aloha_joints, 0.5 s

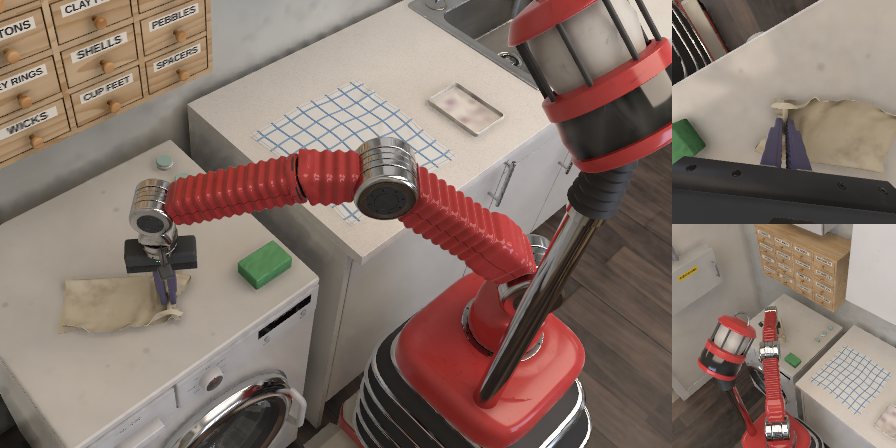R joints -47 47 65 0 69 81, 504 509 880, -1 -1 -100, 57 82 -2, 7. Camera -255 931 2120, 42 -50 -76, -69 -72 10
[-0.812, 0.815, 1.129, -0.005, 1.212, 1.419, 0.05]

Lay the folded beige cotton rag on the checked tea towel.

[-0.813, 0.804, 1.070, -0.004, 1.282, 1.420, 0.04]
